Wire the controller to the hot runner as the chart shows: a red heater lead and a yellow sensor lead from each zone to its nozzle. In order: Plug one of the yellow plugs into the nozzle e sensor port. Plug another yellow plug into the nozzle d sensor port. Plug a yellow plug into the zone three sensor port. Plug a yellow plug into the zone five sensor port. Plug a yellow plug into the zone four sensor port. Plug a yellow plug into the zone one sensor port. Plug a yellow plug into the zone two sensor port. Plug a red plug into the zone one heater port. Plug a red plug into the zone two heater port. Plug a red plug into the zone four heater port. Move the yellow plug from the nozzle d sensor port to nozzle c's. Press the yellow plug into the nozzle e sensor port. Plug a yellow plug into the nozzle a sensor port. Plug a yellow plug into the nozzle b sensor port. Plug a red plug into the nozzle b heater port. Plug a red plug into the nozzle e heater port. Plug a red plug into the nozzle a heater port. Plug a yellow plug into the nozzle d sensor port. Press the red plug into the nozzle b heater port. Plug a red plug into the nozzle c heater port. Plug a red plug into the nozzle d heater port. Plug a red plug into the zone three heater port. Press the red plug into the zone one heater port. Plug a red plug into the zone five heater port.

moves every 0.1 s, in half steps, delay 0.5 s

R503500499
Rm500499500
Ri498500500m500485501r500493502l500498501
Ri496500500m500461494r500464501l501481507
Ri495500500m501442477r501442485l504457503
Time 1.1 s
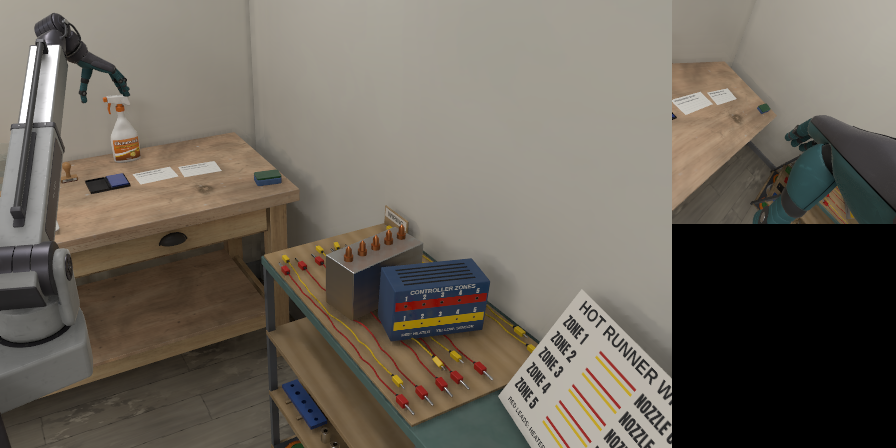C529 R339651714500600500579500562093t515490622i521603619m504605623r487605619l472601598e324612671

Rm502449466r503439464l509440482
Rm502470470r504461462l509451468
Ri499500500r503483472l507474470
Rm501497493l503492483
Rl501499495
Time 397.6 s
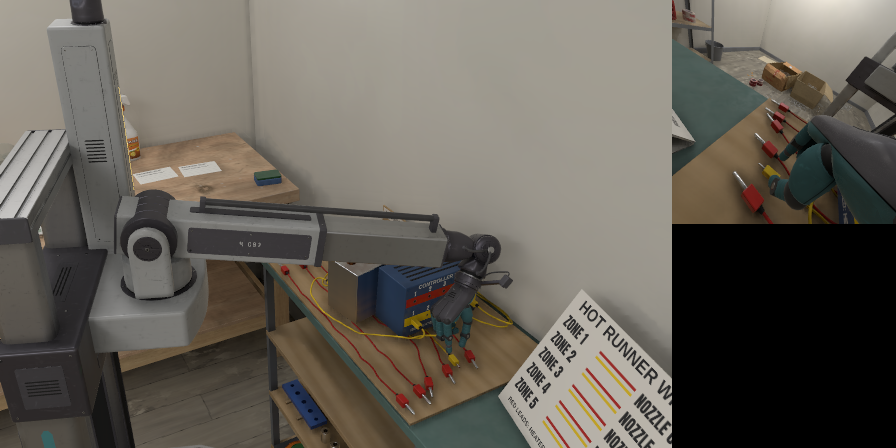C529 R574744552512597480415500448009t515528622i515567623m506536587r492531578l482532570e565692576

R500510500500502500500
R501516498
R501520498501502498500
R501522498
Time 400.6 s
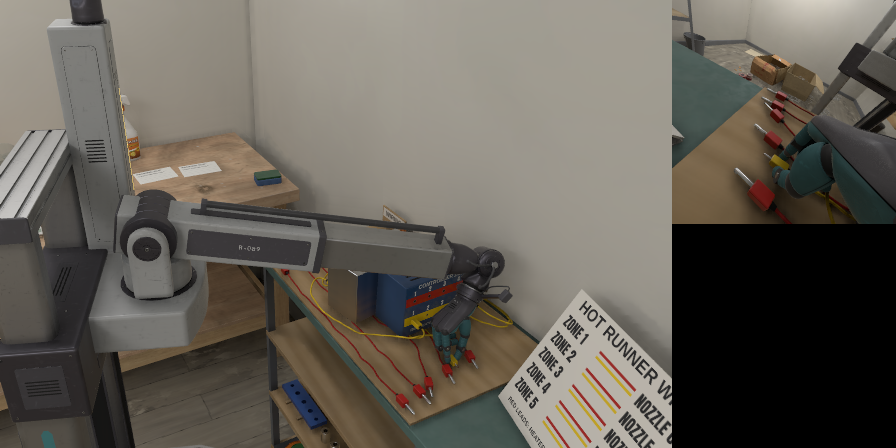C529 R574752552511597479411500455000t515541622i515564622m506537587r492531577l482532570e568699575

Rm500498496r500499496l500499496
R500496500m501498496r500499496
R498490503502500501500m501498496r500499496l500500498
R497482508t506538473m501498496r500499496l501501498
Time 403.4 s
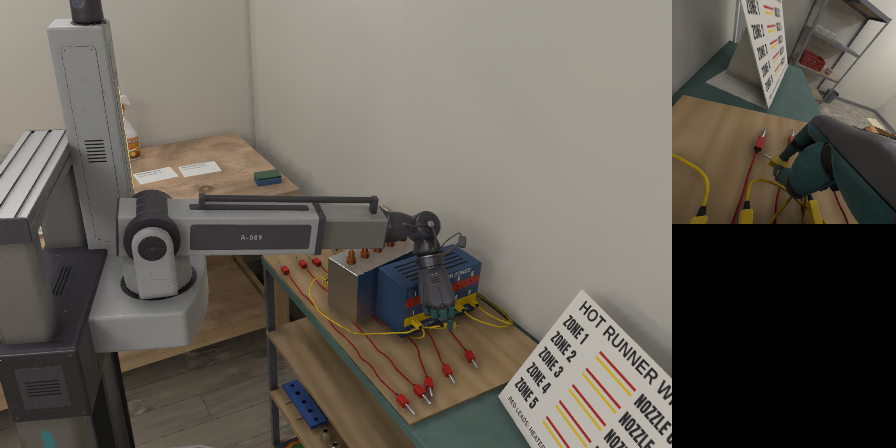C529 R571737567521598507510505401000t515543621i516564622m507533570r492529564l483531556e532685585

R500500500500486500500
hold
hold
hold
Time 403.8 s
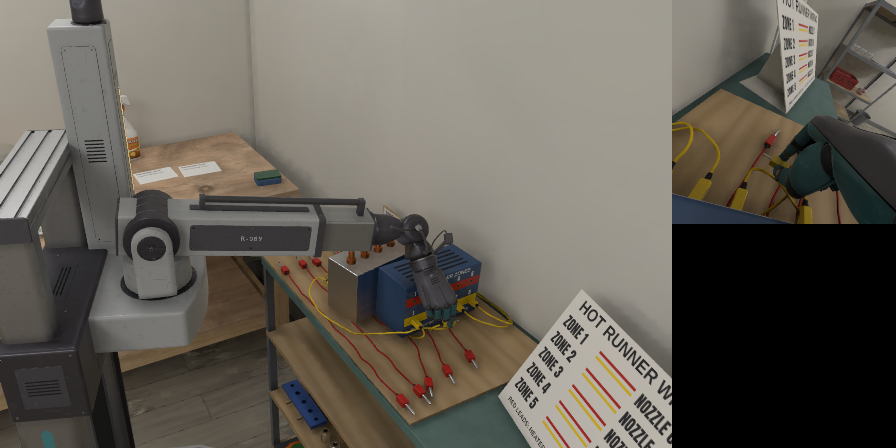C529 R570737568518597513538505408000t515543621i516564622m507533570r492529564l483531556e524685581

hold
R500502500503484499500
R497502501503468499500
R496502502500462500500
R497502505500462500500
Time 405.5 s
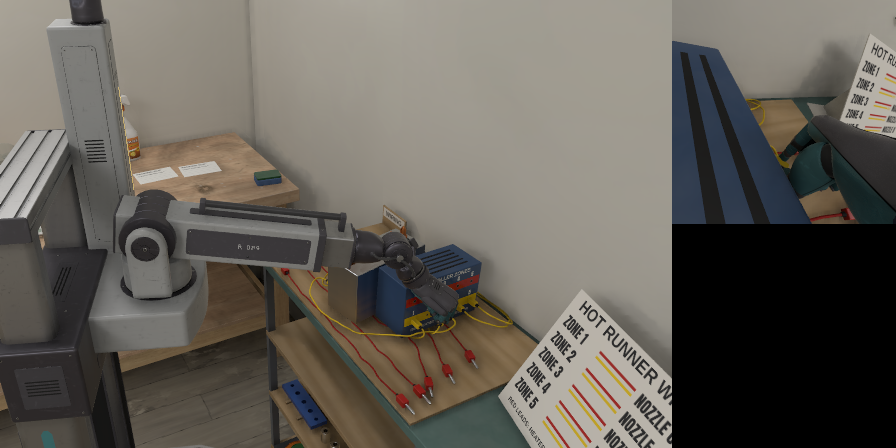C529 R567739571504597522594504467000t515543621i516564622m507533570r492529564l483531556e514686564

R498504499501462498500
R498504499500462500500
R499504497500460500500
R501504498501460498500
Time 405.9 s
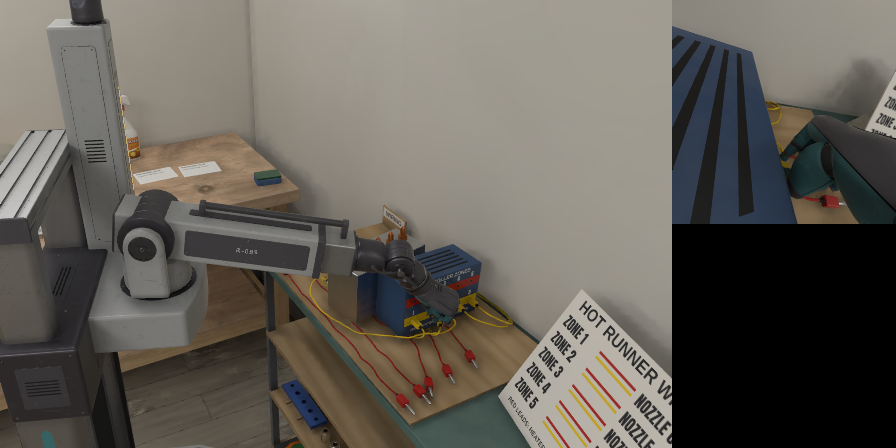C529 R567740571498597522600503495000t516543621i516564622m507533570r492529564l483531556e515687558

R501506498501462498500
R501506498501464498500
R501504498500472500500
R501502498502480501500
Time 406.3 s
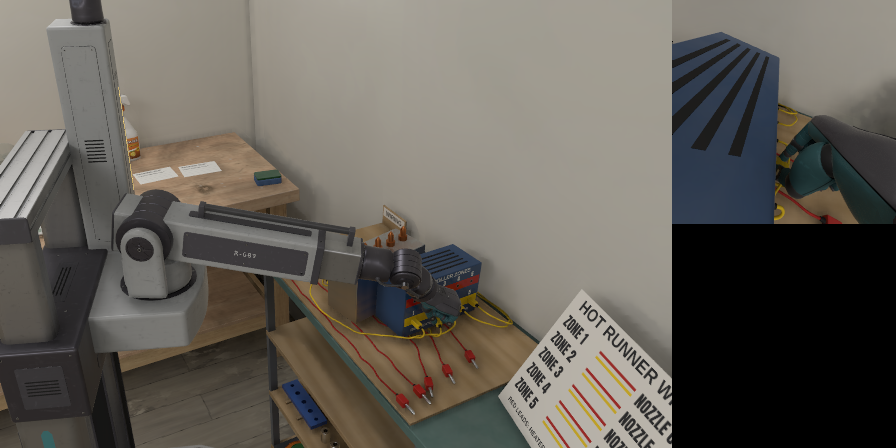C529 R566741571494598521598502520000t516543621i516564622m507533570r492529564l483531556e518688552

R501500498502490501500
hold
hold
hold
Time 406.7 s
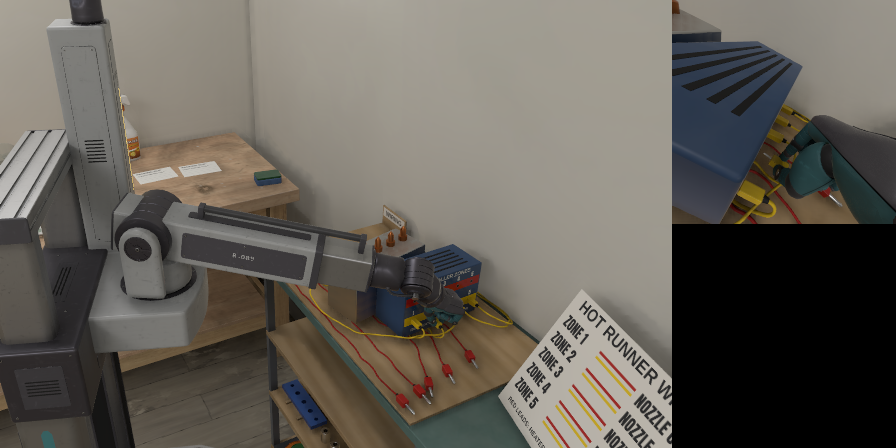C529 R565742571489598518586500550000t516543621i516564622m507533570r492529564l483531556e524689547

hold
R502500501500498500500
R501500503
R499500504502498501500
R499500504502498501500
R499500504500498500500
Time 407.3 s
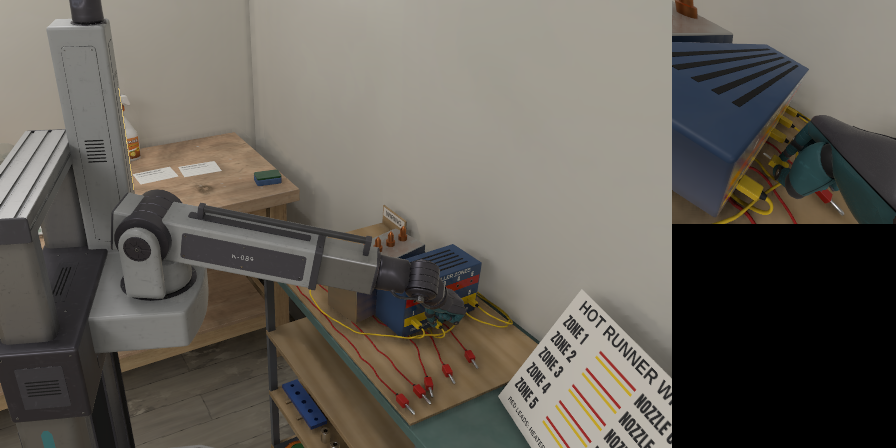C529 R565742571488598518583500556000t516543621i516564622m507533570r492529564l483531556e526690545

R498500503500498500500
R499500502
R499500502
R498500503t506536476
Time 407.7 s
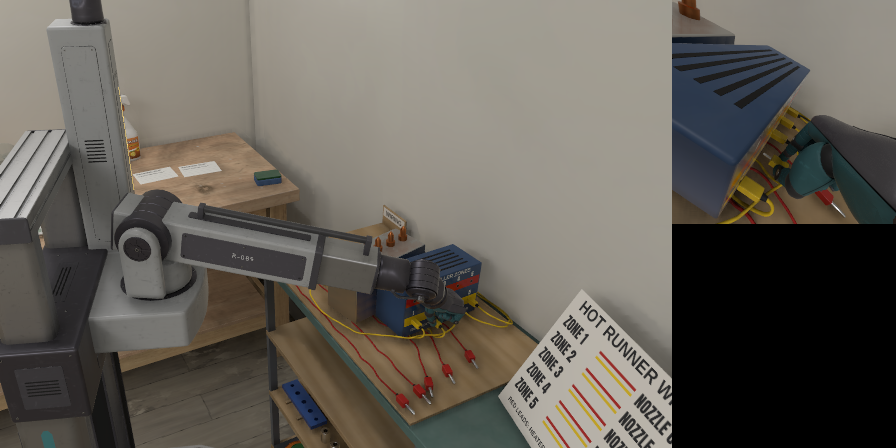C529 R565742572487597518582500557000t516543621i516564622m507533570r492529564l483531556e526690546

R499500504
R501500503
R498500503
hold
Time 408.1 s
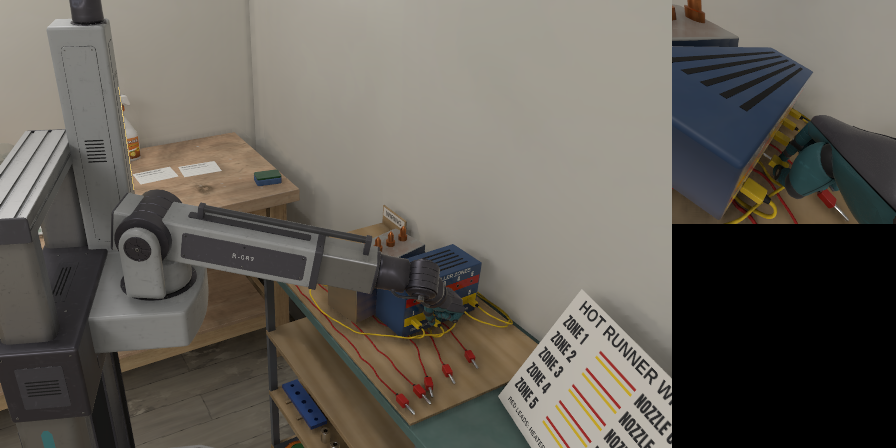C529 R565742573487597518582500558000t516543621i516564622m507533570r492529564l483531556e526690546

hold
hold
hold
R499500504
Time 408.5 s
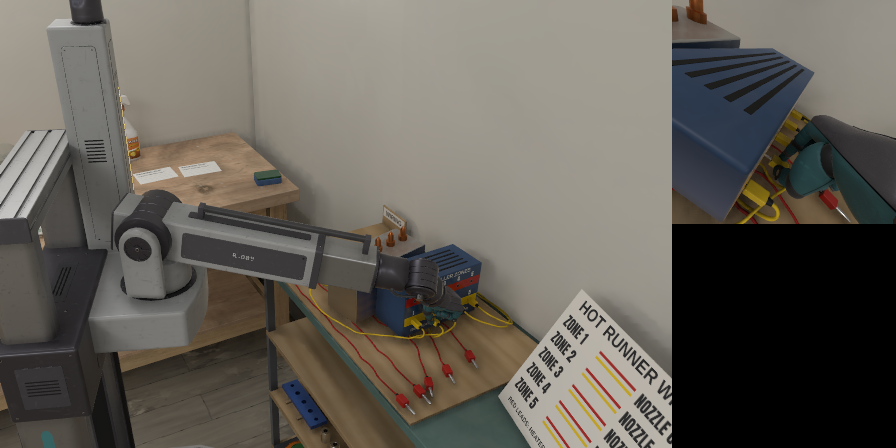C529 R564742573487597518582500558000t516543621i516564622m507533570r492529564l483531556e526690547

R498500506
R496500507
R494500508
R494502508
R494502506
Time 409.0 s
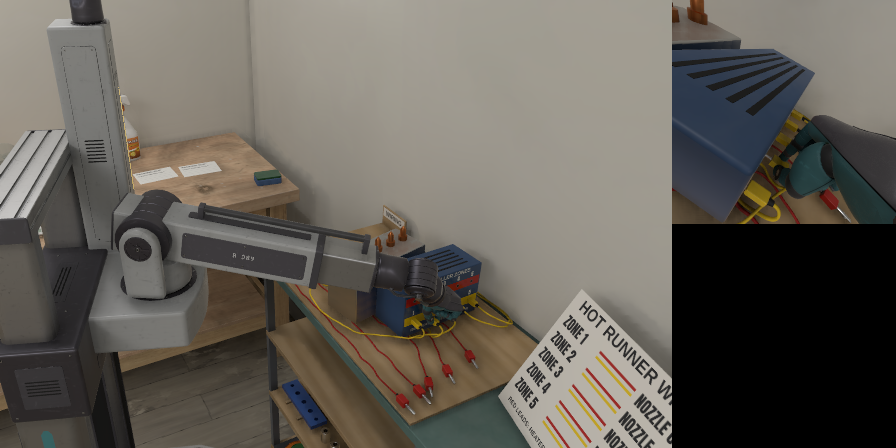C529 R564742574487597518582500558000t515543621i516564622m507533570r492529564l483531556e525690547

R491502506
R490502508
R489502509
R489502509t508534477i510456477
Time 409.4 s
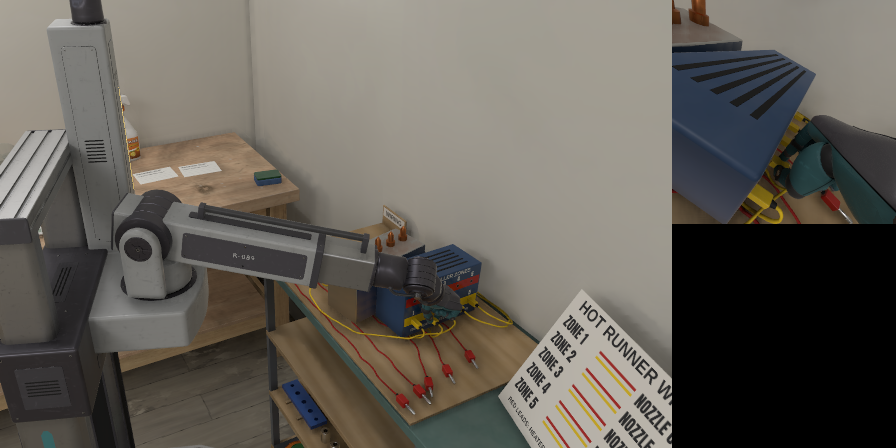C529 R564742574487597518582500558000t515543621i515564622m507533570r492529564l483531556e525689548

R489502509
R486502510
hold
Rt507532479i510454477
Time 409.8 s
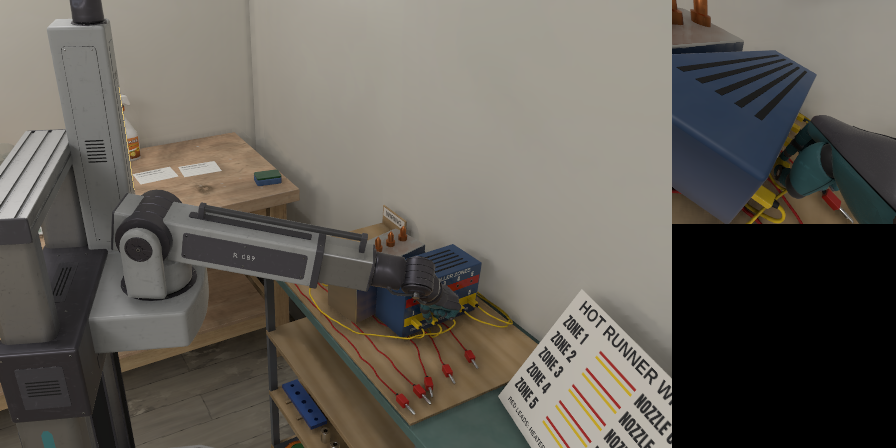C529 R563742575487597518582500557000t515544621i515564622m507533570r492529564l483531556e524689548

hold
hold
hold
R498504503
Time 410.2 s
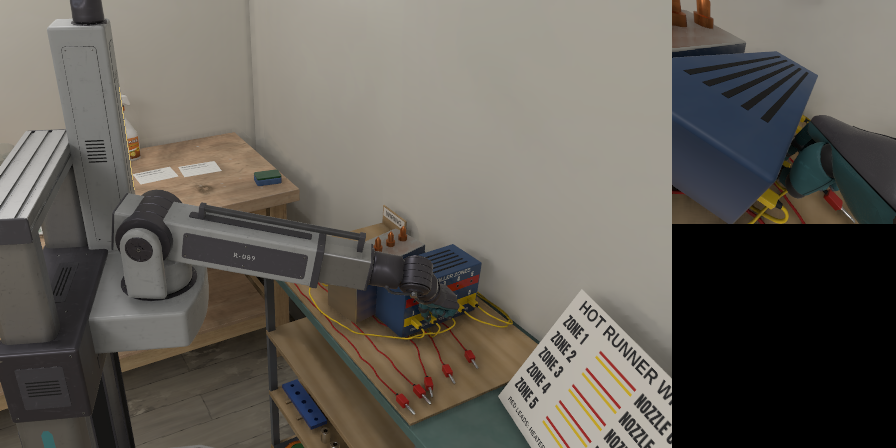C529 R562741575488597518582500557000t515545620i515565623m507533570r492529564l483531556e523689549

R503504499
R505502496
R506502494
R506502494
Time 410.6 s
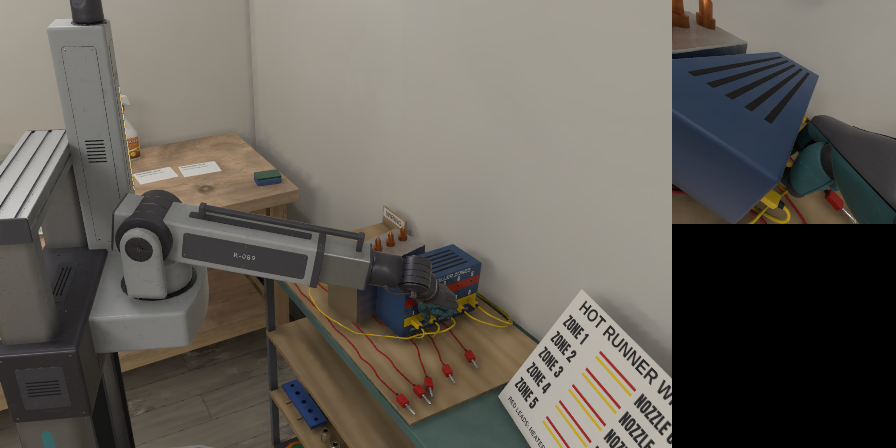C529 R561741576488597519582500557000t515545620i515566623m507533570r492529564l483531556e522689549

hold
hold
hold
hold
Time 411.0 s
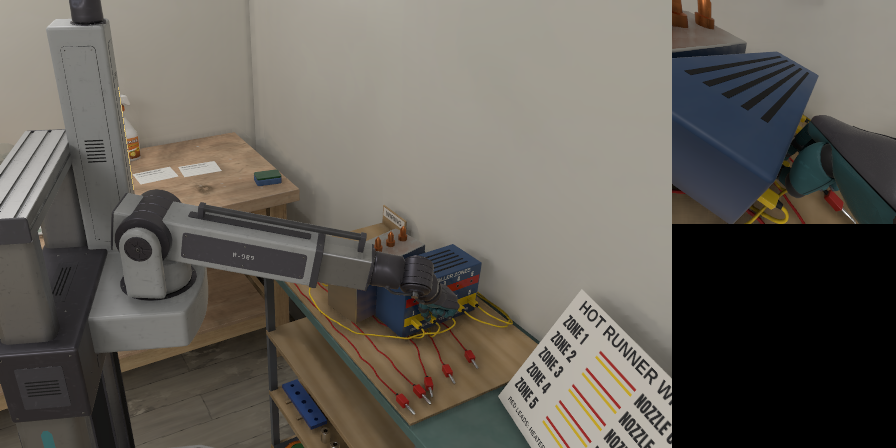C529 R562741575487597519582500558000t516545620i515565623m507533570r492529564l483531556e523689548

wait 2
R503502499t502519490i505473491
Rt500502499i500497499r500500499
R500502500t499500500i500501500r500500499
Rt500500499i500501500r499500500
Ri500501500r499500500
R503502499t500499500r500501500
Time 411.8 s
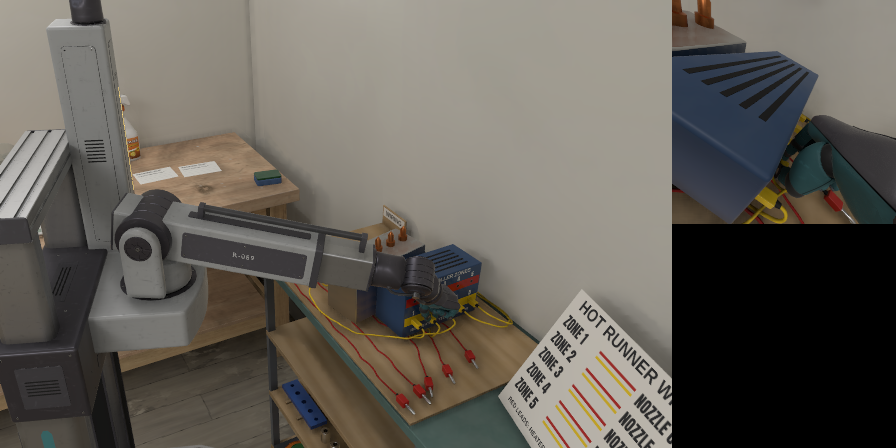C529 R562742575487597519581500558000t517544621i515565623m507533570r492529564l483531556e524689548

Rt500496500i500504500r501500500
Rt499490501i500506500m500500506r500501505l500499505
Rt499486501m500501506r499501506l500500509
R501498498t499490501i500502500m500502508l499500506
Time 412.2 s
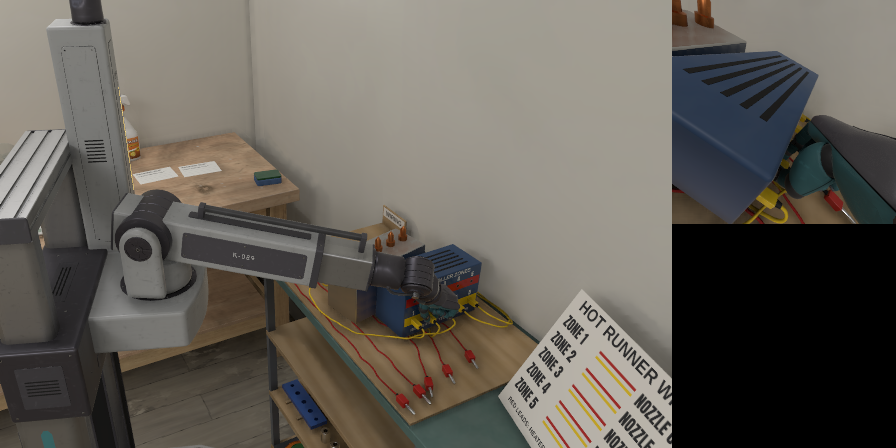C529 R562742575487597518582500558000t517542621i515567623m507533570r492529564l483531556e524689548

R503486495i500499500m500501504r499500506l499502509
R507474490t499499500i500498500m500500507r500500505
R510470485500504500500i499497500m500501507r500500505
R511472483500512500500i500497500m499502507r500501503
